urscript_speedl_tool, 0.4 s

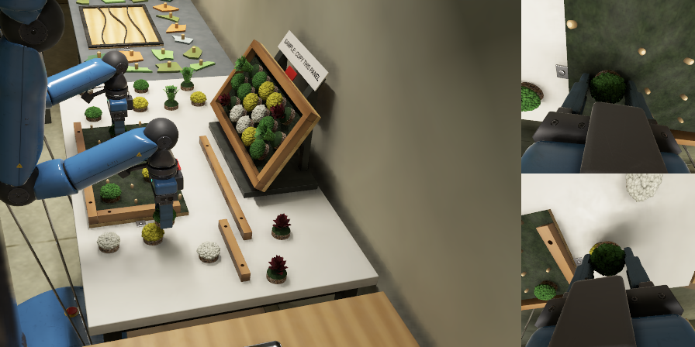R -159 941 1209, 2 100 0, 31 -1 -95, 52. L -357 998 1684, 0 100 0, 31 0 -95, 61. Base. Camera 1027, 4 55 83, 100 -8 0

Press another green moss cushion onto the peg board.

speedl(in_tool([-0.004, -0.029, -0.010, 0.00, 0.01, 0.00]), a=5) # right
rq_move(148) # right
speedl(in_tool([0.000, 0.000, 0.000, 0.00, 0.00, 0.00]), a=5) # left
rq_move(89) # left
set_base([0.000, 0.000, 0.000])
